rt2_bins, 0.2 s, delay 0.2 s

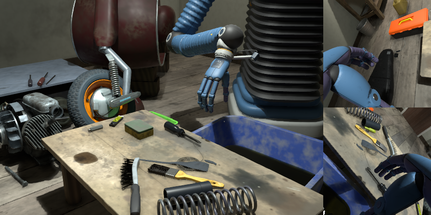R 625 -335 351, 1 1 -100, 85 -53 0, 102, tips 15 -17 142, 23 100 142, 6 100 142, -11 101 137. L 875 -15 653, 0 0 -100, -100 0 0, 116, tips 15 27 139, 23 -111 142, 6 -111 142, -11 -112 137. Camera 1708 -417 770, -92 -10 -38, -10 99 -1

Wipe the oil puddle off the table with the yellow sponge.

0 133 91 130 127 128 119 31 128 128 128 128 128 128 128 128 128 128 128 128 128 128 128 128 128 128 0 128 128 128 128 128 128 128 128 128 128 128 128
